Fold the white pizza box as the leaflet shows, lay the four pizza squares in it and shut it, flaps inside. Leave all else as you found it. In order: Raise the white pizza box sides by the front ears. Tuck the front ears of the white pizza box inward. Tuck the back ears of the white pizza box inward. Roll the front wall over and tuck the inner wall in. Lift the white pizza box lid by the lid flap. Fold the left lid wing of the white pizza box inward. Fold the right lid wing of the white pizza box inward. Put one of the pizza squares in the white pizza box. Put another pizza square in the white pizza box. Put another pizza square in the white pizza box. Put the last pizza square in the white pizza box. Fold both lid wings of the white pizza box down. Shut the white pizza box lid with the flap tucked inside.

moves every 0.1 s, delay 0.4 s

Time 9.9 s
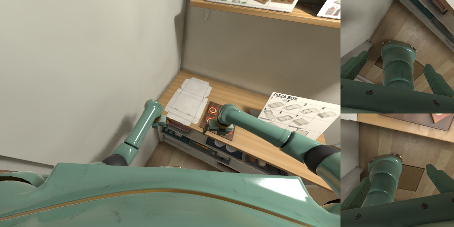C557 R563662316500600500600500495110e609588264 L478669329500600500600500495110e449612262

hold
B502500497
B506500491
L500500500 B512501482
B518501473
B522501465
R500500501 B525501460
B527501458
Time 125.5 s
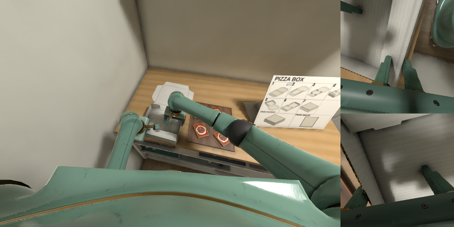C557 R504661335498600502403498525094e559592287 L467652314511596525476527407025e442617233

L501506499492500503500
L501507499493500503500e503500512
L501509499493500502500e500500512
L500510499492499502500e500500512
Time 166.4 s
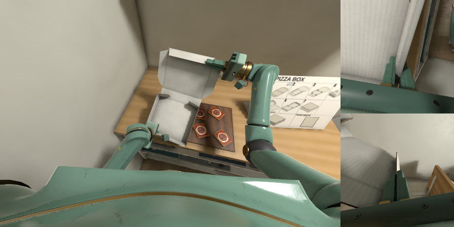C557 R535574360407499537490404473002e574602274 L479645310517589543467546418008e428617231

R487515501500497500500 L495505501493496502500
R487519500499497500500 L494508501493497502500
R487521498500497500500 L494510501493497502500
R487521496500498499500 L494510501493497501500
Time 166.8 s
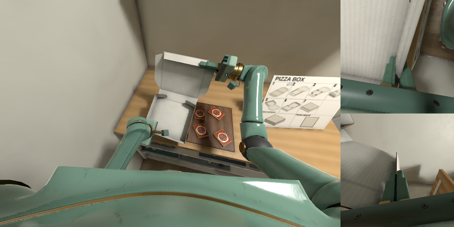C557 R530578362405500532491404473002e571601276 L477646311512593534469536412008e434617233

R488520495500498499500 L495509501493497501500
R488519494500498500500 L495509501494497501500
R490519493500498500500 L495509500494497501500
R491519493500498500500 L496509500494498501500
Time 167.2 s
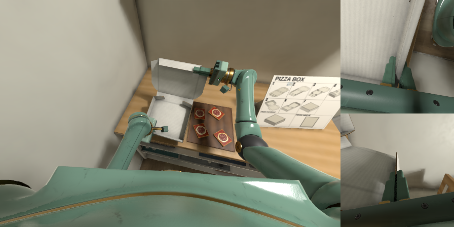C557 R524586362404500528492404473002e568601277 L475649311508596525472526408008e439617236

R493518492 L498508500494498501500
R495516491 L500507500494498501500
R497515490 L501507500494499501500
R497515490 L501507500494499501500
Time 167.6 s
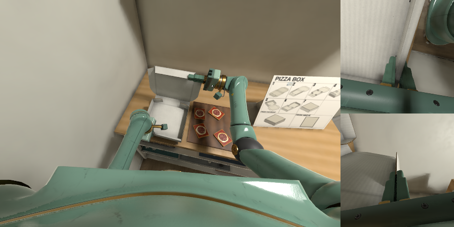C557 R519594360403500525493404472002e565603275 L473653312505598516475517405008e442617238

R497514490 L500507500494499501500
R497512490 L499506500495499502500
R498509491 L499505500496499502500
R498507491 L499504499
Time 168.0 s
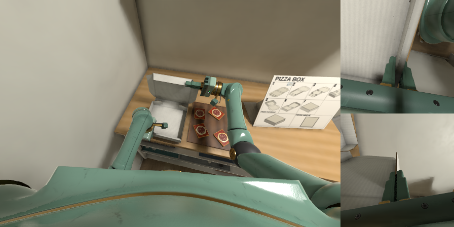C557 R517601357403500524493404473002e563605271 L472656312503600509476509403008e445617241

R498505492 L500504499
R498504491 L500504500
R497501488e495506489 L500503500
R497499484
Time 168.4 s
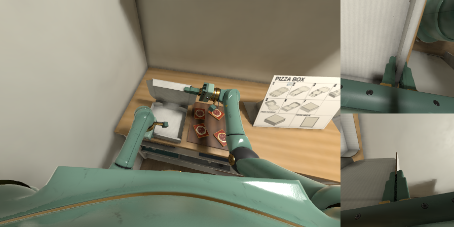C557 R516607353403500524493404473002e562607267 L472659312502600503476503403008e447617244

R497497483
R497497484
R497497486
R497497487
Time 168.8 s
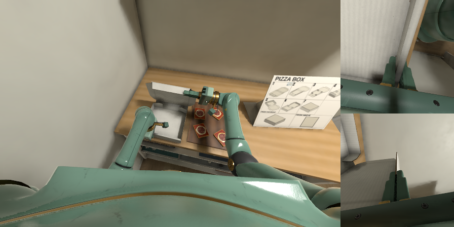C557 R515609349403500524493404473002e561609263 L472660313502600503476503403008e446617244

R497496487 L498501499496498502500
R497496488
R497496488
R497497489
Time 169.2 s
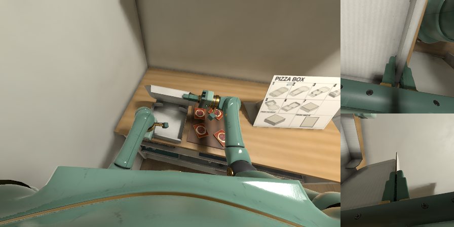C557 R514608343403501525492404473002e560612257 L473660313503600504475505403009e445617244

R498497490
R498496490
R498496490500498501500
R498495491
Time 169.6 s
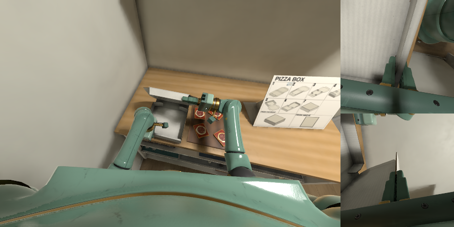C557 R513608338403501525492404473002e559614252 L473659313504600505475506403009e445617243

R498495491498498502500
R498495491497498502500
R498495492497498502500
R498495493497498502500e499501497
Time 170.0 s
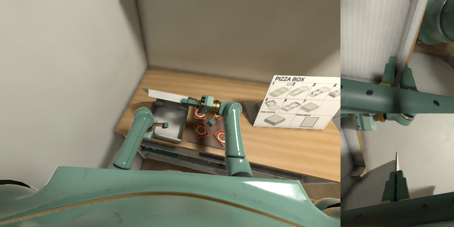C557 R512607334403501526492404474002e559615249 L473659313504600506475507403010e445617243

R499496493496498502500
R499496494496498502500
R499496495
hold
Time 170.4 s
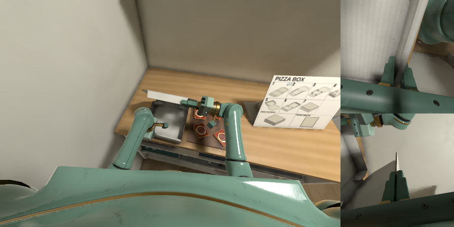C557 R511606332403501526493403479002e559616246 L473659313504600506475507403011e445617243

hold
hold
R503503506
R505507514500498502500
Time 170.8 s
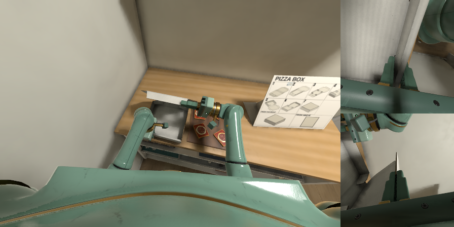C557 R511605330403501526494401485002e558616244 L473659313504600506475507403012e445617243

R506509518
R505508517500498501500
R504506515
R504505515500499500500
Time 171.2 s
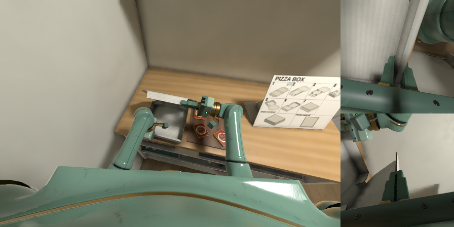C557 R511606332403501526495401484002e559616245 L473659313503600505476506403012e445617243

R505506515
R505507515499500500500
R505506514499500500500
R504504514499500500500
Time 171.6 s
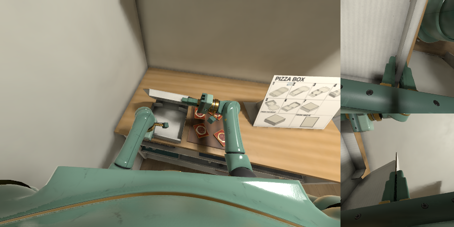C557 R513609339403500524496401485002e560614253 L472660313501600504476504403009e446617244

R504503514499500500500
R504502515498500500500
R504501515
R504500515499500500500
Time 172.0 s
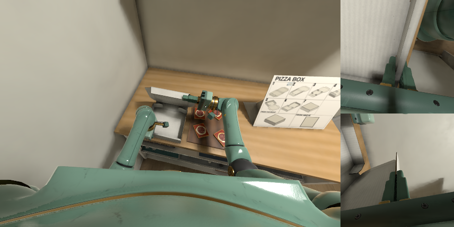C557 R514612345403500524497401486002e561612259 L472660312500600501476501403008e447616245

R504500514499501500500
R504500514498501500500
R504501515
R504501515498501500500
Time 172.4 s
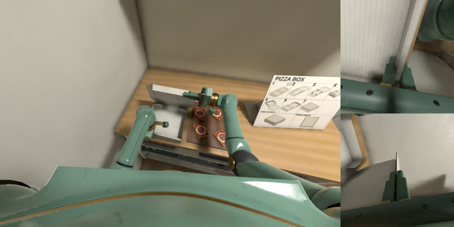C557 R515612351403500523497401488002e562608265 L472660312500600500476500403008e448616245

R503501515
R503502514499501500500
R502501509
hold
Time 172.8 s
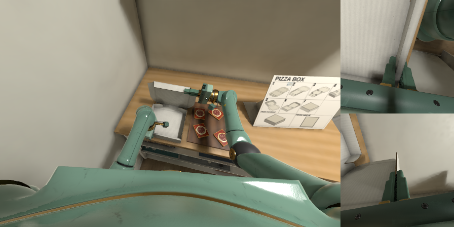C557 R517613357403500523498400490002e563605272 L472660312500600500476500403008e448616245

hold
R500500500
hold
hold
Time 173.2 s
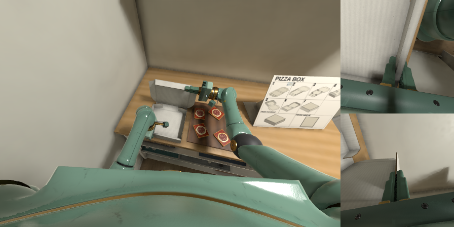C557 R518613362403500523498400492002e564600278 L472660312500600500476500403008e448616245

L500501500501500499514
L500501500501500499509
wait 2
Le487500504
L500499500e472500512
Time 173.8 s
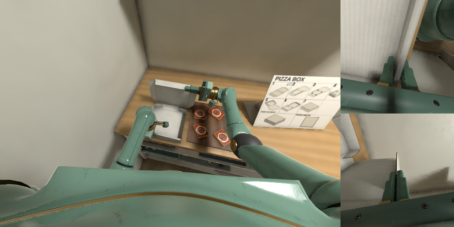C557 R518613362403500524498400492002e564600278 L472660312501600501476501403022e447616245

Le463498518
Le461496521
Le461492524
Le461489527
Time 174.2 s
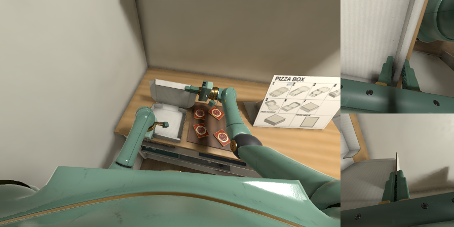C557 R518613362403500524498400492002e563600278 L472660312501600501477502403017e445617245

Le463485529
Le467482530
L500499500500500499512e472480529
L500498500
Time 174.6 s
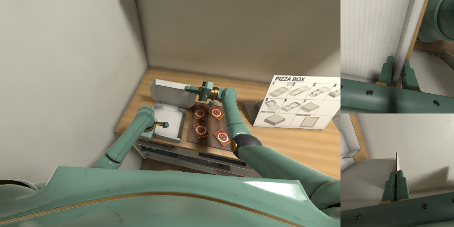C557 R518613362403500524498400492002e564600278 L472660313501600502476502403017e430615253

L500495500e491493510
L500489499e493493510
L499482499
L498502501
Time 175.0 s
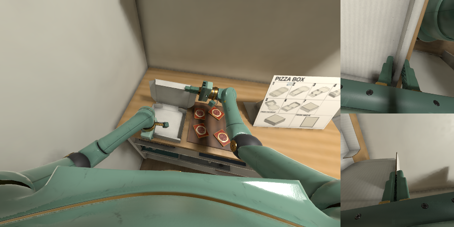C557 R518613362403500524498400492002e564600278 L472660312501600502477502403026e416608265

hold
L499504499
hold
R497500501
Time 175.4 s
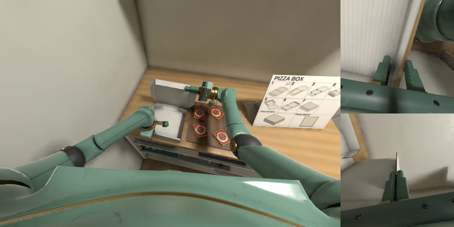C557 R518613362403500524498400492002e562601278 L472658313501600502477502403029e412606269

hold
Le503503496
hold
Le507505493
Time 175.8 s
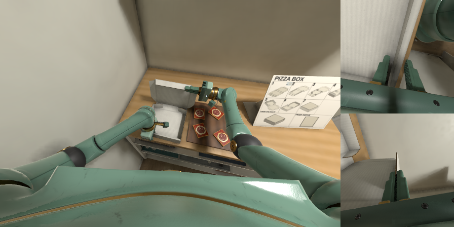C557 R518613362403500524498400492002e563600278 L473659312501600502476502403029e413606268

hold
hold
L500500500
hold
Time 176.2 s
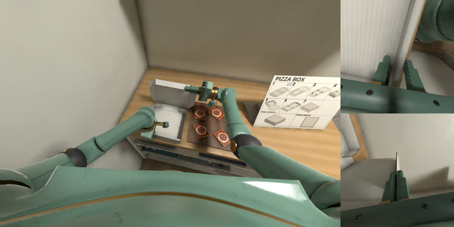C557 R518613362403500524498400492002e564600278 L473659312501600502476502403029e415607267

hold
L508494498
L518488496
L523482495
